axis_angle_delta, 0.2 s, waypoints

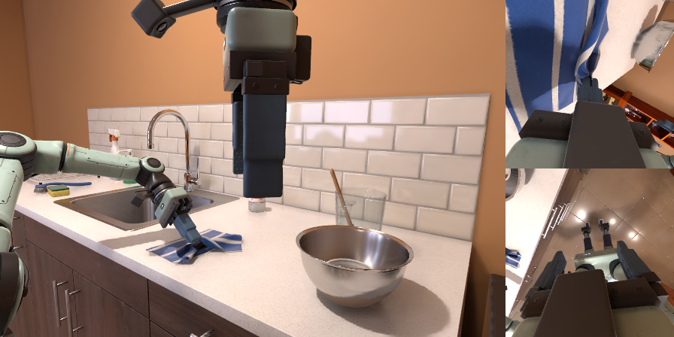R 296 25 273, 0 0 -100, 0 -100 0, 94. L 215 473 39, 53 -56 -63, 43 -46 77, 2. Camera 258 -250 317, 14 98 -15, 99 -14 1

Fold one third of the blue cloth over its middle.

right position: 0.0 0.0 0.0
left position: 0.8 -0.8 2.3; rotation: 0.73 0.69 0.00 9.9; gripper: 0.0
